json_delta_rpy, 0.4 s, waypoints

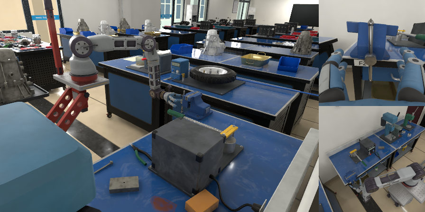R 651 -442 866, -1 -100 0, -99 1 11, 126, tips 18 -74 147, 18 73 147, -18 73 147, -18 -73 147. Camera -492 -1247 1456, 68 60 -41, 67 -74 2

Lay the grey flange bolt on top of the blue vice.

{"arm": {"position": {"x": -16.8, "y": 47.0, "z": 2.7}, "rotation": {"roll": -1.4, "pitch": -3.7, "yaw": -2.7}, "grip": 0.84, "thumb": {"thumb_x": 0.0, "thumb_y": 15.2, "thumb_z": -0.7}, "index": {"index_x": 0.0, "index_y": -11.8, "index_z": -0.5}, "middle": {"middle_x": 0.0, "middle_y": -11.8, "middle_z": -1.0}, "ring": {"ring_x": 0.0, "ring_y": 12.0, "ring_z": -0.8}}}
